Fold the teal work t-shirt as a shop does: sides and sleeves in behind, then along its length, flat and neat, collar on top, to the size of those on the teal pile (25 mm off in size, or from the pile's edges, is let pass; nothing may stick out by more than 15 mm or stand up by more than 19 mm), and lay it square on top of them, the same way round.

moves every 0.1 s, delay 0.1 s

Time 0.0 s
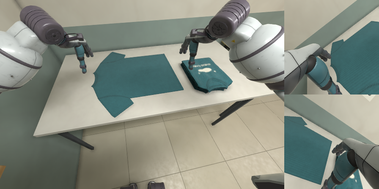C553 R558591378500600500494500600119t521487652i530630654m506630655e642584284 L421596377500600499506499400119t521513652i530370654m506370654e346581273 E496553

hold
B501498501
B505493503
B511486507
B516479510
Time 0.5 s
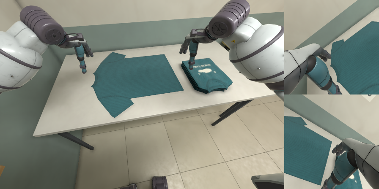C553 R559591379500600501493499600119t521487652i530630654m506630655e642584285 L421596377500600500506500400119t521513652i530370654m506370654e347581274 E496553

B520473513
B523470514
B525468515
B525467516
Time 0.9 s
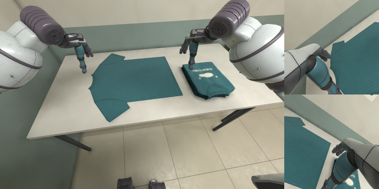C553 R558591378500600500493500600119t521487652i530630654m506630655e641584284 L421596377500600500506500400119t521513652i530370654m506370654e346581273 E496553

B524468516
B522471514
B519476512
B514481509
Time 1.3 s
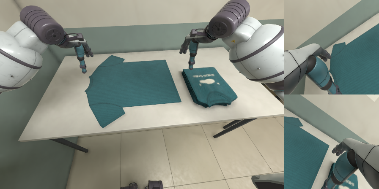C554 R558592378499600500493500600119t521487652i530630654m506630655e641584284 L421596377500600499506499400119t521513652i530370654m506370654e346581272 E496553

B509487506
B504494503
hold
hold
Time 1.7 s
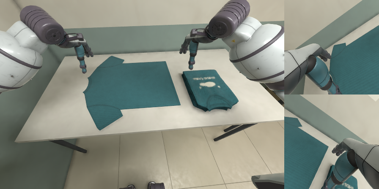C554 R558592378499600500493500600119t521487652i530630654m506630655e641584284 L421596377500600499506499400119t521513652i530370654m506370654e346581273 E496553

hold
hold
hold
hold
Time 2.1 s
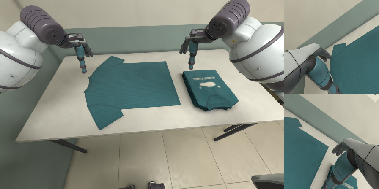C553 R558592378500600500493500600119t521487652i530630654m506630655e641584284 L421596377500600499506499400119t521513652i530370654m506370654e346581273 E496553

hold
hold
R498505496t500502501i500498501m500497500 L502504491500498500500t500498501i500502501m500502500
R498510493t500505501i500497501m500498500 L505509483500496500500t500495501i500503501
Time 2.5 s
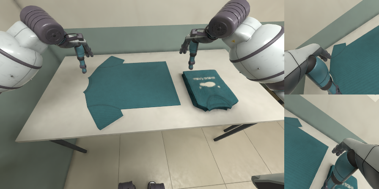C553 R558592378500600500493500600119t521487652i530629654m506630654e642584283 L421597375500600499507499400119t521513652i530371654m506370654e346581272 E496553

R497514490t500501500i500499500m500499500 L508512476500494500500t500499500i500501500m500501500
R497515489t500502501i500497501m500497500 L509513472500493500500t500498500i500503500m500504500
R496519487t500504500i500495500m500495500 L509516469500493500500t500496500i500505500m500505500
R495521486t500508501i500492500m500494500 L510519466500492500500t500492501i500507500m500506500
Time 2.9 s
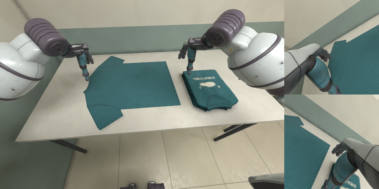C553 R556599373500600500494500600114t522491653i530625655m506626654e644586279 L424602364500600500517500402113t522509653i530376654m506375654e344584267 E496553

R495523486t500510500i500491499m500492500 L511520465499491500500t500493500i500506500m500507500
R495524486t500505500i500492500m500491500 L511521464499491501500t500493500i500506500m500509500e499507490
R495526485t500506500i500491500m500490500 L511523464499491501500t500492500i500506500m500510500e499508490
R495526485t500506500m500490500 L511524464499491500500i500507500m500511500
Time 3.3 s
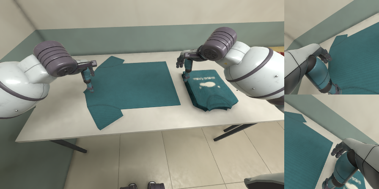C553 R554610367500600500494500600093t522500653i530613655m506615654e645589274 L429612348500600501531501405094t522499653i530384654m506385654e343588261 E496553

R495527486t500509500i500493500m500489500 L511525466499491500500t500494500i500508500m500511500
R500492502t500510500i500495500m500495500 L500499498500500500500t500495500m500505500
Rt500504500i500495500m500495500 Lt500495500i500506500m500504500
Rt500504500i500496500m500497500 Lt500495500
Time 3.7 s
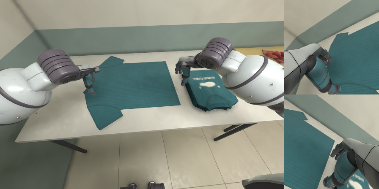C554 R554611366500600500494500600075t522511653i530605655m506606654e646589273 L429613346500600501532501405078t522492653i530393654m506394654e343588260 E496553

Rt500504500m500498500 Lt500494500i500504500m500503500
Rt500514499i500491499m500495499 Lt500485500i500510500m500506500
Rt501522498i500485499m500492499 Lt501476498i500516499m500508499
Rt501522497i500486499m500492499 Lt501478497i500514499e497492501
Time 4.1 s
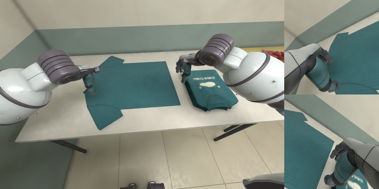C554 R554611366500600500494500600053t522524653i530595654m506599654e646589273 L429612346500600501532501405054t522477653i530404654m506401654e343588260 E496553

Le495487501
Lt500495499
Lt500499500
hold
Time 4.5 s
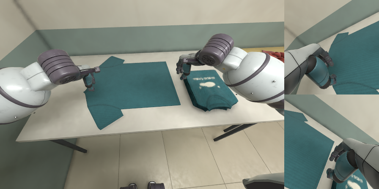C553 R554611366500600500494500600033t523537650i530587653m506595653e646589273 L429613347500600501532501405036t523464651i530412654m506404654e342585261 E496553

hold
Rt500499500
Rt499485503i500506501m500499501 Lt499514503i500494501m500502501
Rt499481503i500510501m500502501 Lt499518503i500491501m500499501
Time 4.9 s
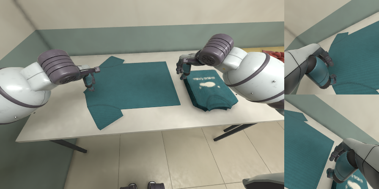C553 R554611366500600500494500600037t522534651i530588654m506595654e646589273 L429613347500600501532501405039t522467652i530411654m506404654e342585261 E496553

Rt499481502i500512501m500506501 Lt499518502i500489501m500495501
Rt499487500i500510500m500508500 Lt499513500i500489500m500491500
Rm500506500 Lm500493500
Li500496500
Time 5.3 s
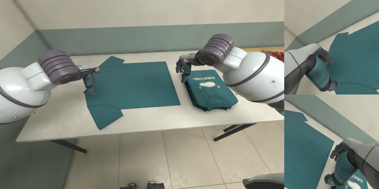C553 R554611366500600500494500600067t521514653i530602654m506602654e646589273 L429613347500600501532501405069t521486653i530397654m506397654e342585261 E496553

hold
hold
B498500500
B495500500
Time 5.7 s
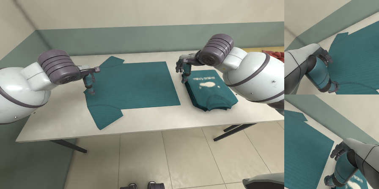C554 R554611366500600500494500600069t521513653i530602654m506603654e646589273 L429613346500600501532501405071t521487653i530396655m506396654e342585261 E496553

hold
hold
hold
hold
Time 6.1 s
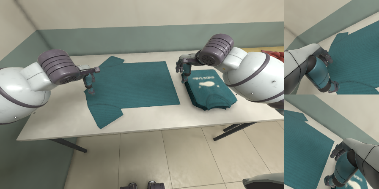C553 R554611366500600500494500600069t521513653i530602654m506603654e646589274 L429613347500600501532501405071t521487653i530396655m506396654e342585261 E496553

hold
hold
R500499499
hold
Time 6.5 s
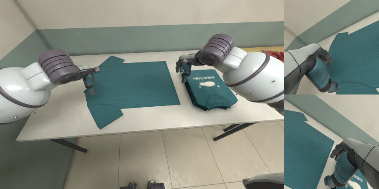C553 R554611366500600500494500600069t521513653i530602654m506603654e646589273 L429613347500600501532501405071t521487653i530396655m506396654e342585261 E496553

hold
hold
hold
hold
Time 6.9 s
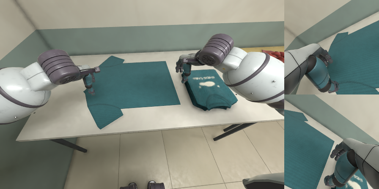C554 R554611366500600500494500600069t521513653i530602654m506603654e646589273 L429613346500600501532501405071t521487653i530396655m506396654e342585261 E496553

hold
hold
hold
hold
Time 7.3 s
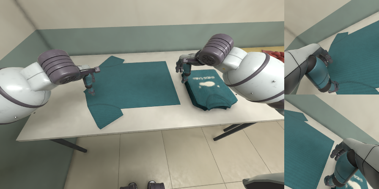C553 R554611366500600500494500600069t521513653i530602654m506603654e646589273 L429613347500600501532501405071t521487653i530396655m506396654e342585261 E496553

hold
hold
hold
hold
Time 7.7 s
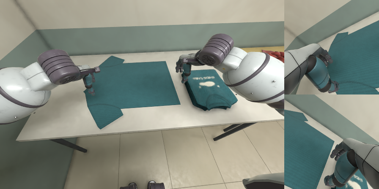C553 R554611366500600500494500600069t521513653i530602654m506603654e646589273 L429613347500600501532501405071t521487653i530396655m506396654e342585261 E496553

hold
hold
hold
hold
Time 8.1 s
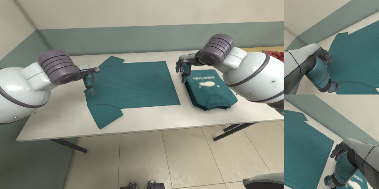C553 R554611366500600500494500600069t521513653i530602654m506603654e646589273 L429613347500600501532501405071t521487653i530396655m506396654e342585261 E496553

hold
E506498
E525492
E553483
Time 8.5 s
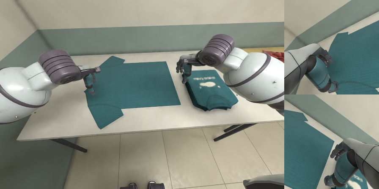C553 R558611364500600500497500600069t521513653i530602654m506603654e647589269 L433613348500600501529501404071t521487653i530396655m506396654e343586266 E497553

E585472
E613463
E636455
E651451
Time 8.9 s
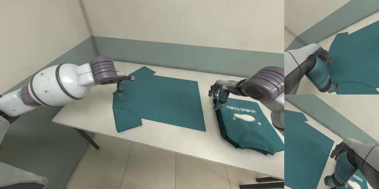C545 R608614324500600500539500592069t521513653i530602654m506603654e648592200 L488616362500600501486501401071t521487653i530396655m506396654e372588325 E522545

E657449
E653450
E640454
E619461
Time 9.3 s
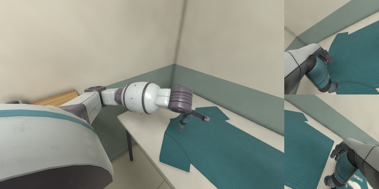C532 R642619232500600500588500548069t521513653i530602654m506603654e596596110 L572620337501600500427501431071t521487653i530396655m506396654e457593380 E561532

E591470
E558481
hold
hold
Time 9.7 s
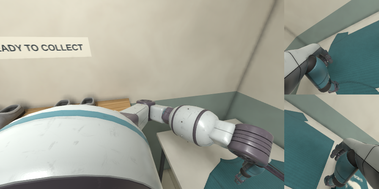C526 R635621186500600500598500518069t521513653i530602654m506603654e554599084 L602622307501600500409501458071t521487653i530396655m506396654e507595384 E579526

hold
hold
hold
hold
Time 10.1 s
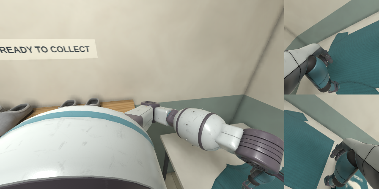C526 R635621184500600500599500517069t521513653i530602654m506603654e552599083 L603622306501600500409501459071t521487653i530396655m506396654e509595384 E580526

hold
Le501493503
Le502483506
Le502478507
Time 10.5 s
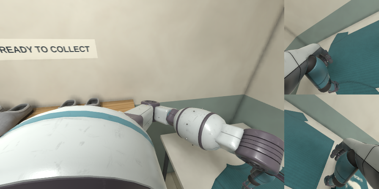C526 R635621184500600500599500517069t521513653i530602654m506603654e552599083 L603622306501600500409501459071t521487653i530396655m506396654e509592385 E580526

Le502478507
Le502478507
Le502478506
Le502479505
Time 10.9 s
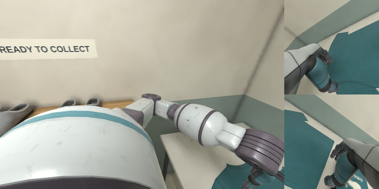C526 R635621184500600500599500517069t521513653i530602654m506603654e552599083 L603622306501600501409501459071t521487653i530396655m506396654e510582388 E580526

L500500499e502480504
Le502480504
Le502480504
Le502482503
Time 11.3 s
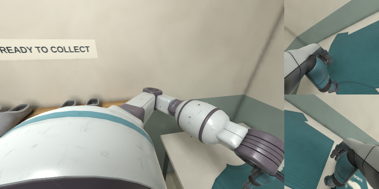C526 R635621184500600500599500517069t521513653i530602654m506603654e552599083 L603623306501600500409501458071t521487653i530396655m506396654e512574390 E580526

Le502482503
Le502481503
Le502482502
Le502482502
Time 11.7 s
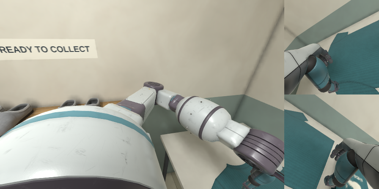C526 R635621184500600500599500517069t521513653i530602654m506603654e552599083 L603622306501600500409501459071t521487653i530396655m506396654e513566391 E580526

Le502481502
Le502483501
Le503482500
Le503484500
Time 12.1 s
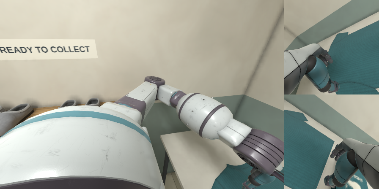C526 R635621184500600500599500517069t521513653i530602654m506603654e552599083 L603623306501600500409501458071t521487653i530396655m506396654e514558391 E580526

hold
hold
hold
E495502
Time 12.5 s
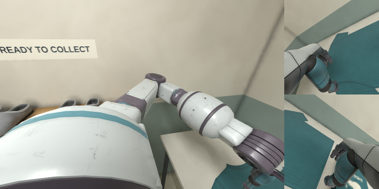C526 R635621184500600500599500517069t521513653i530602654m506603654e552599083 L603622306501600500409501458071t521487653i530396655m506396654e514556391 E580526

E479508
E452518
E420530
E390542
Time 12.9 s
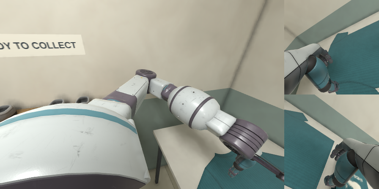C530 R640620208500600500594500533069t521513653i530602654m506603654e575597095 L588621323501600500417501444071t521487653i530396655m506396654e486554392 E570529

E367551
E352557
E346559
E350557
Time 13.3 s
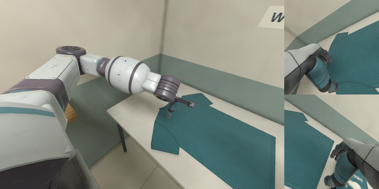C543 R626615297500600500558500581069t521513653i530602654m506603654e638592166 L517616361500600501465501406071t521487653i530396655m506396654e394550359 E535543

E364551
E387543
E418531
E452519
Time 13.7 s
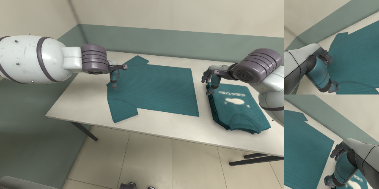C555 R574611355500600500509500600069t521513653i530602654m506603654e650589249 L448612356500600501517501401071t521487653i530396655m506396654e343546292 E505554

hold
hold
hold
hold
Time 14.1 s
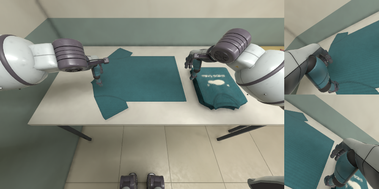C556 R564610362500600500501500600069t521513653i530602654m506603654e649588262 L439612352500600501525501403071t521487653i530396655m506396654e339545280 E500556

hold
hold
R499504498t500501500i500499500m500499500 L501503496t500499500i500502500m500502500
R499508497t500502500i500498500 L503507492500498500500t500498500
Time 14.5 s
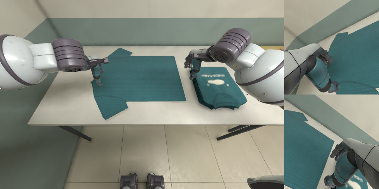C556 R564611361500600500501500600069t521513653i530602654m506603654e649588262 L439612351500600501525501403071t521487653i530396655m506396654e339545280 E500556

R498511495t501504500 L504510488500497500500t501497500i500501500m500501500
R498512494t501508500i500496500m500498500 L504512487500497500500t501493500i500503500m500501500
R497515493t500502500i500498500m500497500 L504514485500496500500t501500500i500501500
R497517494t500504500i500497500m500498500 L505515483499496500500t500495500i500504500m500503500
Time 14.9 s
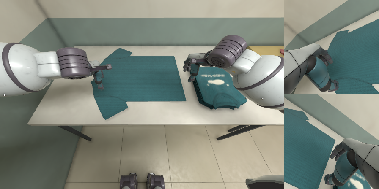C556 R563617359500600500501500600060t522519653i530599654m506600654e649590259 L440617346500600501530501404064t522483653i530399655m506398655e340549281 E500556

R497518494t500499500i500499500 L505517483499496500500t500501500i500501500m500501500e504507506
R497520493t500500501i500498500m500497500 L505519483500496500500t500499500i500503500m500504500e505508506
R497521493t500503500i500498500m500498500 L505520484500495500500t500496500i500503500m500502500e505510507
R498520494t500501500i500499500m500499500 L505519485499495500500t500499500i500501500m500501500
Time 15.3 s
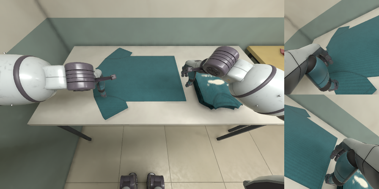C556 R562625356500600500501500600057t522520653i530597654m506598654e649592256 L442625338500600501536501407060t522481653i530402655m506401655e341552283 E500556

R499513496t500501500i500499500m500499500 L503512490t500499500i500502500m500501500
Rt500499500 L501503497t500502500i501500500
Rt500499500 Li501500500
Li500499500
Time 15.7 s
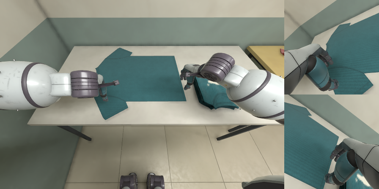C556 R561628355500600500501500600056t522520653i530596654m506597654e649593255 L443628335500600500538500408059t522481653i530403655m506402655e342554284 E500556

R500502500t500501500i500499500m500499500 L500502499t500499500i499501500m500502500
R499510498t500503500 L501509495500498500500t500497500i499503500m500501500
R498518496t500507500i500496500m500498500 L503517490500496500500t500499500i500501500m500501500
R498522495t500501500i500498500m500498500 L503521488500496500500t500497500i500502500m500501500
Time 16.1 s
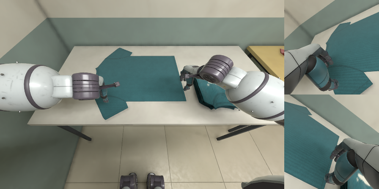C556 R561632354499600500501500600052t522523653i530595654m506596654e649594253 L444632333500600500541500409056t522480653i530404655m506403655e343557285 E500556

R499522496t500504500i500497500m500498500 L502522488500496500500t500492499i500505499m500504499
R498522496t500499500i500499500 L502522489500496500500t500498500i500502500m500503500e506512504
R499521496t500501500 L502521491500497500500t500496500i500503500m500502500e506511504
R499519497t500506499i500496500m500498500 L502519493500497500500t500501500i500500501e505511504
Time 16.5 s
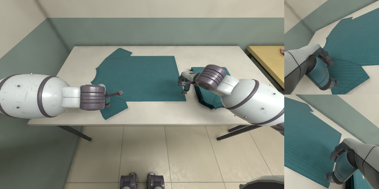C556 R560642353500600500502500600048t522524653i529592654m506594654e649597251 L444642329500600500546500411049t522476653i530407654m506406654e346563287 E500556

R499519497t500501500i500498500m500497500 L501519493500497500500t500499500i500501500e505511503
R499516498t500502500m500499500 L501516495500498500500t500495499i500504499m500503499
R499514499t500504500i500497500m500498500 L501514496500498500500t499500500i500501500m500501500
R500512499t500499500i501500500 L500512496t499500500i500501500
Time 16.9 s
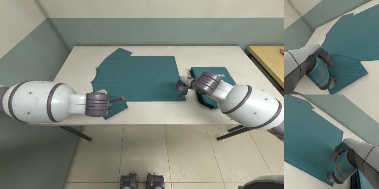C556 R560649352499600500502500600042t522528653i529589654m506592654e648599249 L445649326500600500549500413043t522473653i530410654m506408654e347567288 E500556

R500509499i500501500 L500510498500499500500t500503501i500499501m500501501
R500505500i500502500 L500505499
Lt500501500
hold
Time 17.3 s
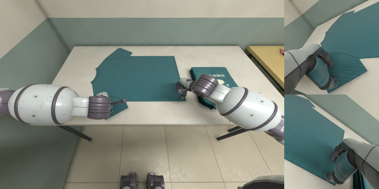C556 R560652352499600500502500600044t521526653i530590654m506590654e647600248 L445652325500600500550500413046t521476653i529409655m506409655e348569287 E500556

hold
R500501500 L500502500
R500503500 L500504500
R500505500 L499506500
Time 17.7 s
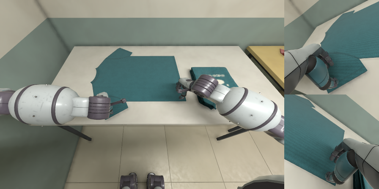C556 R560652352499600500502500600044t521526653i530590654m506590654e647600248 L445652325500600500550500413046t521475653i529409655m506409655e348569287 E500556

R500506500 L499506500
R500506500 L499507500
R500506500 L500507500
R500506501 L500506500
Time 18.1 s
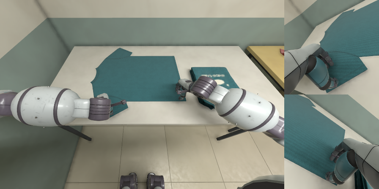C556 R560655352500600500502500600044t521526653i530590654m506590654e647601248 L445655325500600500550500413046t521475653i529409655m506409655e348571287 E500556

R500505501 L500504500
hold
L500501500
hold
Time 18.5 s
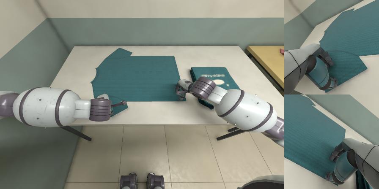C556 R560656352500600500502500600044t521526653i530590654m506590654e647601247 L445657325500600500550500413046t521475653i529409655m506409655e348571287 E500556

hold
R500501500 L500501500
R500503500 L500503500e502499503
hold
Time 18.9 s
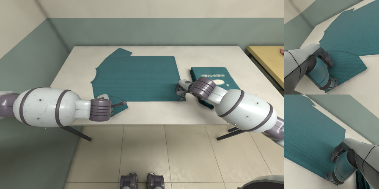C556 R560657352500600500502500600044t521526653i530590654m506590654e647601247 L444657325500600500550500413046t521475653i529409655m506409655e348571287 E500556

hold
hold
hold
R500502500 L500501500
